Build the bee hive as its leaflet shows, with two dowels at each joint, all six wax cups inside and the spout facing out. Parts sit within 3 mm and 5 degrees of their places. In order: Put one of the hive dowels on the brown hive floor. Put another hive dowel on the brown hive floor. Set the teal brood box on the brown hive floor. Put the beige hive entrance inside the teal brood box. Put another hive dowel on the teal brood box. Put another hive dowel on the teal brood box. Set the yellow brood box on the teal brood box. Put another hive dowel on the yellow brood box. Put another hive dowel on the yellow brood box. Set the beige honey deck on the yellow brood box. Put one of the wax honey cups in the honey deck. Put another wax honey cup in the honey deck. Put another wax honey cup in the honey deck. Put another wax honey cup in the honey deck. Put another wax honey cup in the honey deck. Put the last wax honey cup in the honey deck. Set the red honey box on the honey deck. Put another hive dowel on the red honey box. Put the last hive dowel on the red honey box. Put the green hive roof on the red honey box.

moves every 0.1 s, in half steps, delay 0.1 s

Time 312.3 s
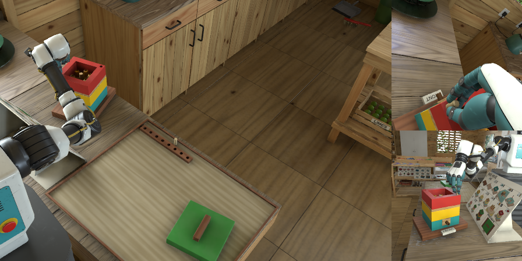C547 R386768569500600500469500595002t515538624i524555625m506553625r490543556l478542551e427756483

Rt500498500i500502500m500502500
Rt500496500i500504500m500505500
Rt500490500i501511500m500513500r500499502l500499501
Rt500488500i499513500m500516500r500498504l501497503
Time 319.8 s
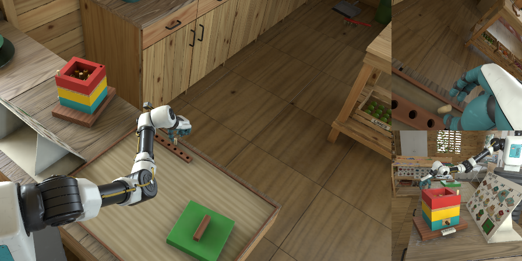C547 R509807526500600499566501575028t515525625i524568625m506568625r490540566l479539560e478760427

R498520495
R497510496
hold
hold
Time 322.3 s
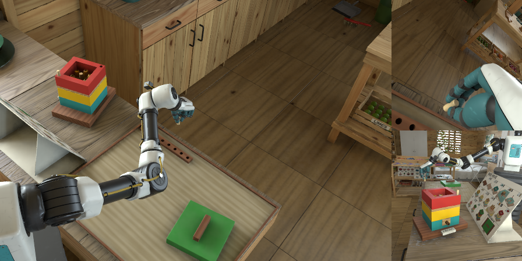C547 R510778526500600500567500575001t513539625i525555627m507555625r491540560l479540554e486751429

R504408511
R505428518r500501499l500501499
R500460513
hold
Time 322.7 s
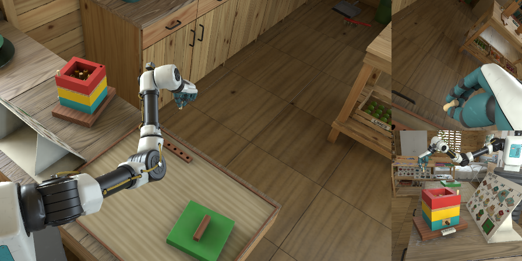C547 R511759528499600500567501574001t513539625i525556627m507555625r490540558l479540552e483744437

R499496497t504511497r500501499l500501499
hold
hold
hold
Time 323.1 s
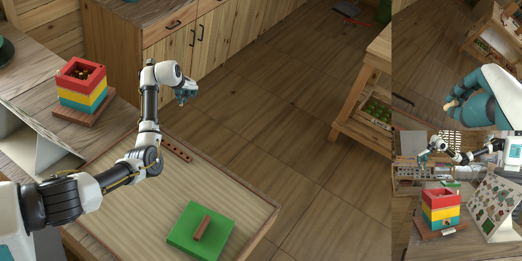C547 R511758529499600499567501574001t514539625i525556627m507555625r490542557l478542551e482743438

hold
B506502505
B516506513
Rt505511497i497490497r500501500 B526511521
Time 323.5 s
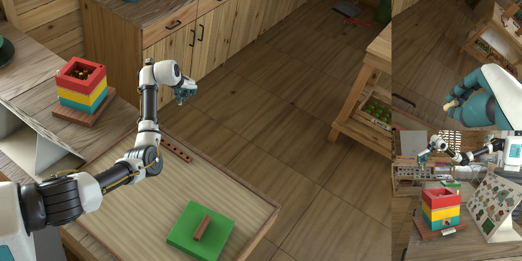C547 R509758530499600500566501575001t514539625i525556627m507555625r490542557l478542551e480743440

B533514527
B536516530
B535515529
B530512524
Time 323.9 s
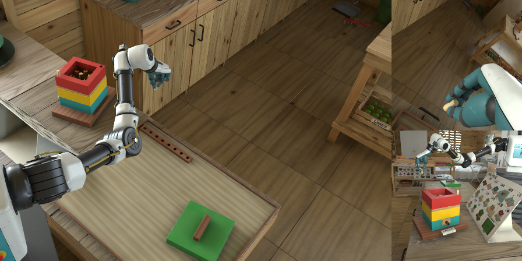C547 R481758552499600499559501580001t514539625i525556627m506554625r490542557l478542551e463743456

B521509518
B510504509
B507502506
B512503509
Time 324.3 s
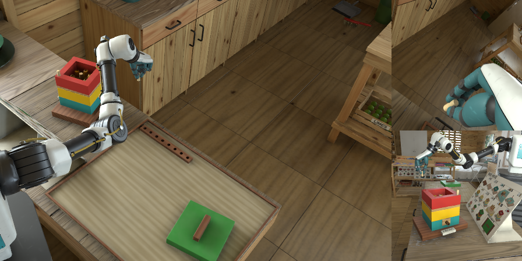C547 R467758562500600499556501583001t514539625i525556627m506554625r490543557l478542551e453743467

Rt504511496m500498499 B522505516
B531507523
B537509527
B538510527
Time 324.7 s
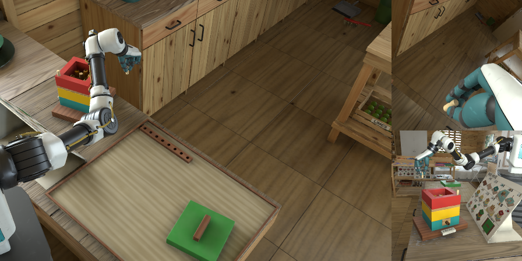C547 R451758573499600500551501586001t515539625i525556627m507554625r490543557l478542551e441743477

B534509525
B526507520
B516504512
hold
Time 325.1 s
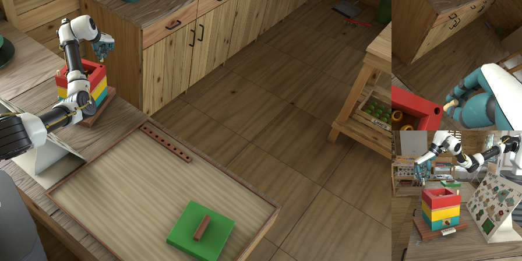C547 R425758590500600499545501589001t515539625i525556627m507554625r490543557l478542551e423743492

hold
hold
hold
hold
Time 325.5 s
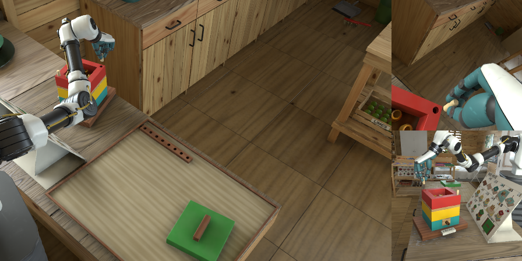C547 R427758588499600499545501589001t515539625i525556627m507554625r490543557l478542551e422743494

hold
hold
hold
hold
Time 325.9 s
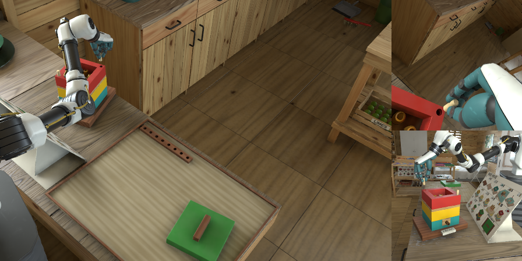C547 R425758589500600499545501589001t515539625i525556627m507554625r490543557l478542551e421743494

R504512493509500502500
R502528489515500505500
R502530489t504512496i497489495r499501499
R501518493
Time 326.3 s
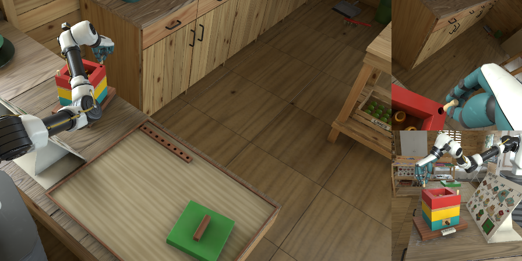C547 R426762588498600505545496589001t515539625i525556627m507554625r490543557l478542551e427745490

R497506497502500501500i497489496m500499500
R497500497
hold
hold
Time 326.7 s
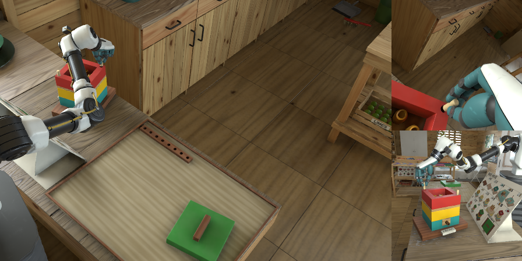C547 R426764588497600506545496589001t515539625i525556627m507555625r489543556l478542551e429746488

R500498497
R498498499
R498502499m499498499
R498506499t504512496
R498510496i497488495
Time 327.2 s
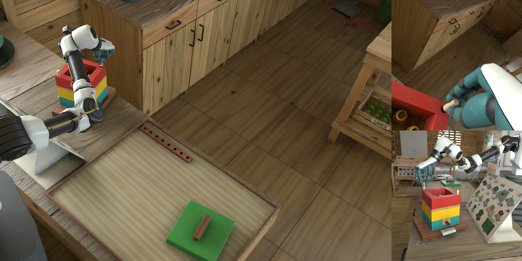C547 R426765589497600506545496589001t515539625i525556627m506554625r489543556l478542551e429746488

R498512493t504513496i497487495
R500514494
R500514497t504513496
R500504500
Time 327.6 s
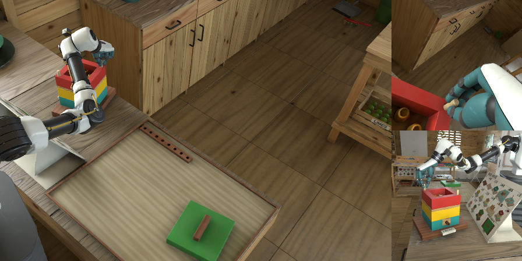C547 R426767588497600506545496589000t514539625i526556627m506554625r489543556l478542551e430747488

hold
hold
Rt504510497i497491497
Rt501503499i499497499m500499500
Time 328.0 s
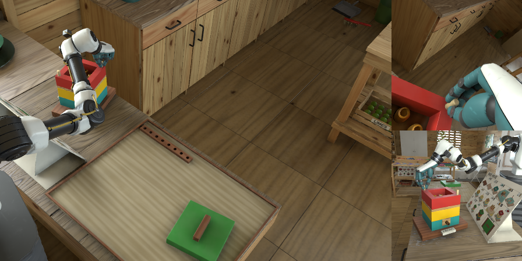C547 R426768588497600506545496589000t514539625i526555626m506554625r489543556l478542551e429747487

Rt500499500i500501500m500501500
Rt500497500i500503500m500504500
Rt500495500i500505500m500506500
Rt501485499i499515499m500516500r500498503l501498503
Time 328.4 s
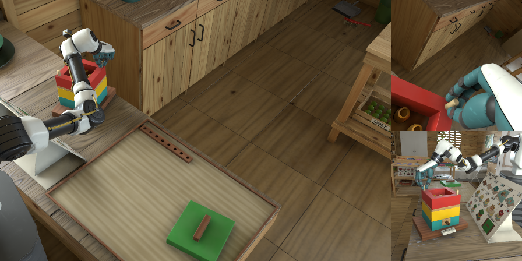C547 R426768588497600506545496589004t514537625i526557627m506555625r489543556l478542551e429747487

R498496496t501487499i499512499m500512500r500499503l500499503
Rt501492500i498507499r500498506l501498506
Ri499500499m501501500l500500504
Rt500501500r500500502
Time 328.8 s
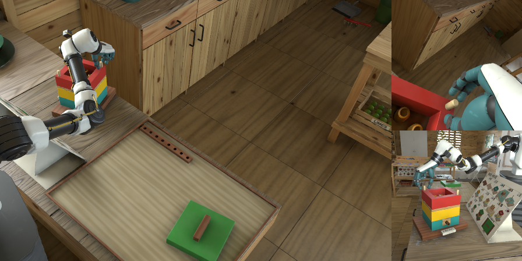C547 R426768588497600506545496589030t515524624i525570626m506569625r490542560l478540555e430747487

R500494497r500500502l500500502
R500488497
R498478496r500500502
R497464497r500500502l501500501
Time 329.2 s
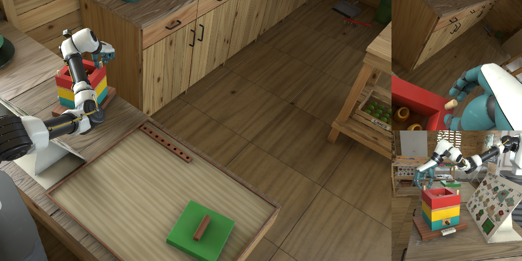C547 R426768588497600506545496589028t515525624i524568625m507568625r490541563l478540558e430747488

R497452497
R500452497l501499501
R501462496r500499501
R501476496
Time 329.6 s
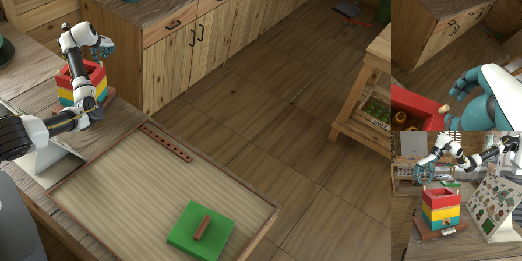C547 R426760588497600506545496589028t515525624i524568625m507568625r490541565l479539559e429744490

hold
hold
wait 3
R497498497
hold
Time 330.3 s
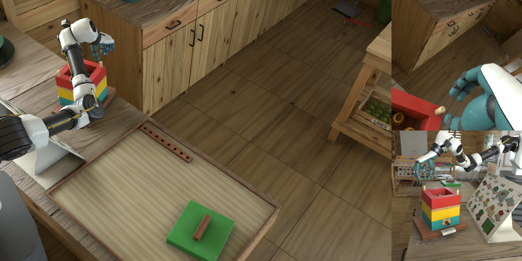C547 R426757588497600506545496589028t515525624i524568625m507568625r490540566l479539560e429743490

hold
R498496496
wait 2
B500500498
B498500491
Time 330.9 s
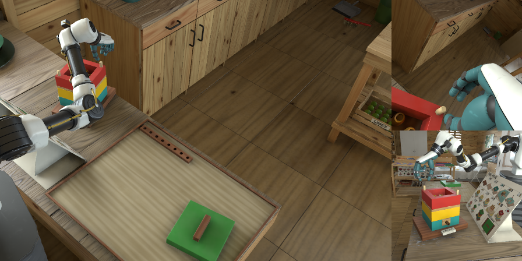C547 R426757588497600506545496589028t515525624i524568625m507568625r490540566l479539560e428744490

B495500480
B492500470
B489500461
B486500452
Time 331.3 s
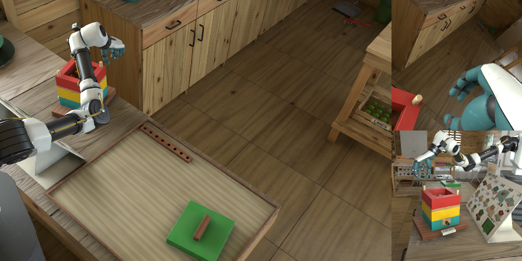C547 R441758581498600506551496586028t515525624i524568625m507568625r490540566l479539560e435744484

B484500443
B483501436
B481501430
B480501427
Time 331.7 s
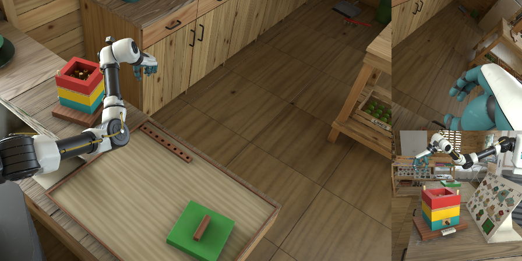C547 R477758557499600506566496575028t515525624i524568625m507568625r490540566l479539560e453744465

B480501424
B479501420
B479501421
B479501422
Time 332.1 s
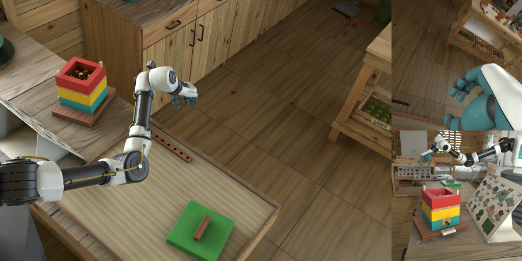C547 R516758517500600507582496558028t515525624i524568625m507568625r490540566l479539560e471744433

B479501424
B481501429
B482501433
B484501439
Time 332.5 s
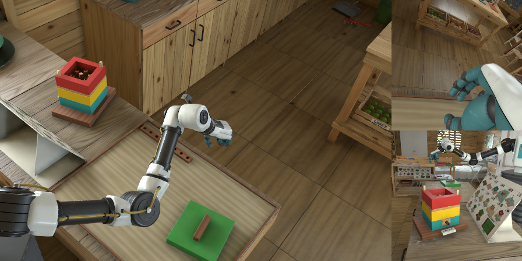C547 R544757470502600507593496538028t515525624i524568625m507568625r490540566l479539560e481744399

B486501448
B488500455
B491500466
B493500475
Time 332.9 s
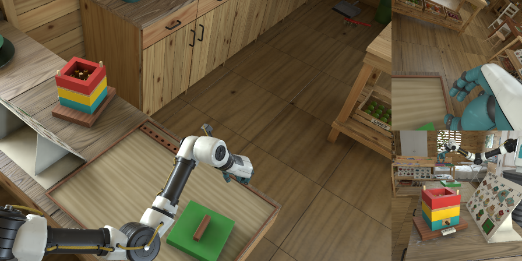C547 R556757436503600506597496523028t515526624i524568625m507568625r490540566l479539560e483744373

B496500485
hold
hold
R466502492498512500500t500497500i500503500m500503500 B500500500
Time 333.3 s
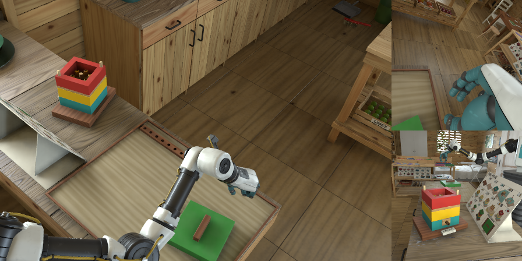C547 R559757428503600506598496520028t515526624i524568625m507568625r490540566l479539560e483744365

R435506478496524501500t500494500i500506500m500506500
R422520475496532503500
R425536482496536503500
R439558490497538505500
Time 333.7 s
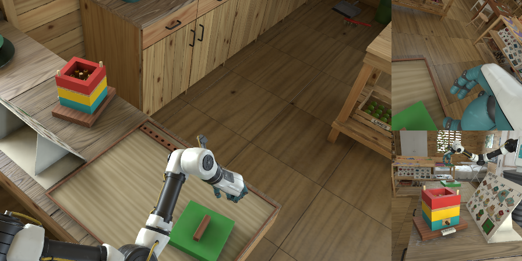C547 R547761424503600504600497502039t515520624i524574625m507574625r490540566l479539560e482747359

R456574494497540505500
R467582500497540505500
R470584504497538505500
R474584503496536503500
